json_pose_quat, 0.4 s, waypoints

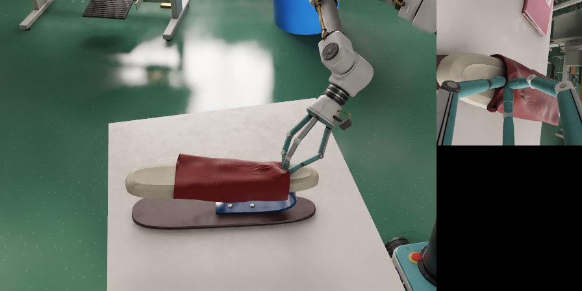R 550 -18 162, 66 37 -66, 75 -36 55, 1, tips 0 -13 200, 5 1 195, -3 0 194. Base. Camera 824 988 1142, -8 -75 -66, -99 14 -5
{"arm": {"position": [0.550, -0.018, 0.162], "rotation": [0.063, 0.715, 0.563, 0.409], "gripper": 0.001, "thumb": [0.000, -0.013, 0.200], "index": [0.005, 0.001, 0.195], "middle": [-0.003, 0.000, 0.194]}, "base": [0.000, 0.000, 0.000]}

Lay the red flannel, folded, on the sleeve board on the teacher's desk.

{"arm": {"position": [0.551, -0.021, 0.161], "rotation": [0.002, 0.719, 0.526, 0.454], "thumb": [0.000, -0.008, 0.199], "index": [-0.005, -0.002, 0.191], "middle": [0.006, -0.003, 0.191]}}
